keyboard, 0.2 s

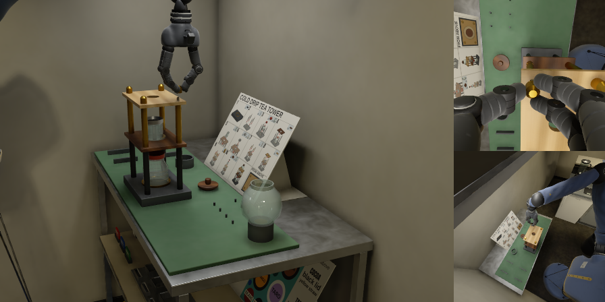R -135 277 1490, -3 100 -1, -92 -3 -39, 6, tips 0 -15 176, 15 15 178, -15 12 178. Base. Camera 643, 0 31 95, 100 -1 0

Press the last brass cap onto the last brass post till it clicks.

> a3 f3 x6
